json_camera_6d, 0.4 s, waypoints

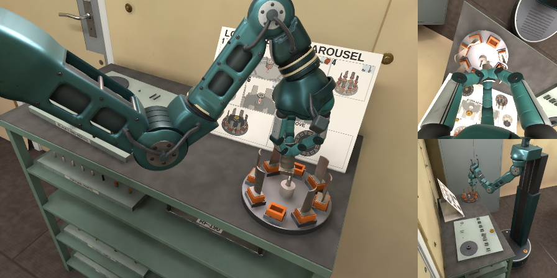R 155 17 575, 1 78 63, -87 -30 39, 0, tips 0 -6 151, 7 4 151, -10 6 153. Base. Camera 523, 4 -80 -59
{"arm": {"position": [0.155, 0.017, 0.575], "rotation": [-0.490, 0.553, -0.674, -0.872, -0.298, 0.389], "gripper": 0.000, "thumb": [0.000, -0.006, 0.151], "index": [0.007, 0.004, 0.151], "middle": [-0.010, 0.006, 0.153]}, "base": [0.000, 0.000, 0.000]}

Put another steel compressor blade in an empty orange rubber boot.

{"arm": {"position": [0.146, 0.072, 0.573], "rotation": [-0.626, 0.467, -0.625, -0.779, -0.417, 0.469], "gripper": 0.024, "thumb": [-0.002, 0.013, 0.139], "index": [-0.020, -0.006, 0.131], "middle": [0.022, -0.013, 0.124]}, "base": [0.000, 0.000, 0.000]}
